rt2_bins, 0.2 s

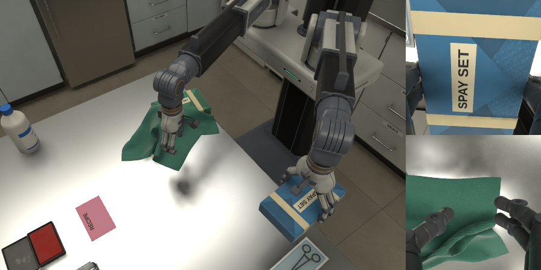R 656 129 965, -1 -1 -100, 83 56 -1, 50, tips 0 -33 145, 12 33 147, -12 33 147. L 521 529 1057, 0 0 -100, 7 -100 0, 109, tips 0 65 146, 12 -61 148, -12 -61 148. Camera 963 734 1810, -36 -53 -77, -82 57 0

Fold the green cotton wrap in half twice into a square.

0 129 132 115 129 128 119 150 128 128 128 128 128 128 128 128 128 124 144 125 129 126 130 66 128 128 128 128 128 128 128 128 128
